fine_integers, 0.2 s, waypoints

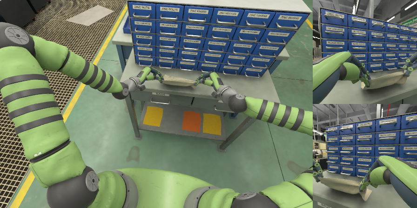R 634 -117 941, 40 61 -68, 86 0 50, 0, tips 15 33 146, 14 46 146, 7 36 68. L 628 76 938, 38 -65 -66, -87 0 -50, 0, tips 14 -35 146, 23 -44 145, 6 -37 67. Camera 44 10 1556, 56 9 -82, 15 -99 0
63393,-11675,94066,-17897,-21520,-12053,0,1526,3336,14583,1429,4606,14592,670,3594,6755,62793,7640,93783,17482,-21260,12268,0,1417,-3504,14558,2289,-4389,14529,625,-3673,6721

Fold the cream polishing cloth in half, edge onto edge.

63384,-11703,94073,-17903,-21522,-12051,42,1534,4163,14491,1638,3250,13992,721,3596,6723,60792,7535,93634,17479,-21264,12254,0,1611,-4853,14426,1790,-2764,13621,726,-3652,6671
